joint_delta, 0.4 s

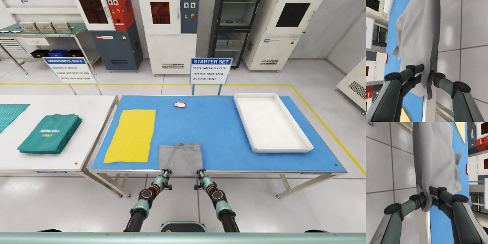R joints -15 -8 70 63 -14 -70, 429 -103 23, 73 28 -62, 64 0 76, 1, tips 0 -8 143, 12 9 145, -12 10 145. L joints -14 -8 68 70 -19 -76, 429 92 23, 71 -36 -60, -64 0 -77, 4, tips 0 10 143, 12 -12 146, -12 -12 146. Torso joints 939. Base. Head 0 50. Camera 128 0 896, 64 0 -77, 0 -100 0

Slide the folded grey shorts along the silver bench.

R494500501516501483508t500492502i500506501m500505501 L493500504509500490503t500506502i500497500m500497500 B500500500
